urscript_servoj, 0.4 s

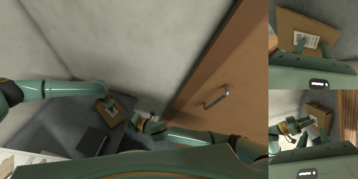R joints 18 34 -72 120 0 -41 -41, 319 30 900, 53 71 -47, -28 -38 -88, 40. L joints 76 30 -109 96 91 -76 49, 411 134 848, 0 0 -100, 73 69 0, 53. Torso joints 404. Base. Head -5 54. Camera 117 -7 1432, 59 -5 -81, -9 -100 0
servoj([0.3057, 0.5863, -1.2512, 2.0883, 0.0086, -0.7176, -0.7218]) # right
rq_move(163) # right
servoj([1.3350, 0.5195, -1.9098, 1.6842, 1.5915, -1.3346, 0.8515]) # left
rq_move(132) # left
set_torso([0.404])
set_base([0.000, 0.000, 0.0000])
set_head([-0.0911, 0.9397])

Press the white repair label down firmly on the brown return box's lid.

servoj([0.2970, 0.6047, -1.2484, 2.1120, 0.0067, -0.7224, -0.7193]) # right
servoj([1.3477, 0.5240, -1.9108, 1.7076, 1.5977, -1.3483, 0.8717]) # left
rq_move(131) # left
